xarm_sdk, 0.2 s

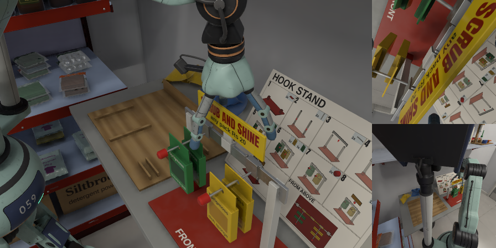R 574 57 296, 5 9 -99, 67 73 10, 142, tips 0 -82 147, 71 41 147, -71 41 147. Base. Camera 641 -471 672, -23 78 -58, 97 25 -4
arm.set_servo_cartesian([573.5, 56.8, 296.2, 174.2, -1.3, 137.7])
arm.set_gripper_position(850)
arm.move_thumb(0.0, -82.2, 146.6)
arm.move_index(70.8, 41.3, 146.8)
arm.move_middle(-71.0, 41.0, 146.6)
base.move(0.0, 0.0, 0.0)

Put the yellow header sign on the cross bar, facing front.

arm.set_servo_cartesian([575.3, 57.5, 306.4, 171.9, -1.4, 137.7])
arm.move_thumb(0.0, -82.5, 147.1)
arm.move_index(70.8, 41.5, 146.4)
arm.move_middle(-70.8, 40.9, 146.4)
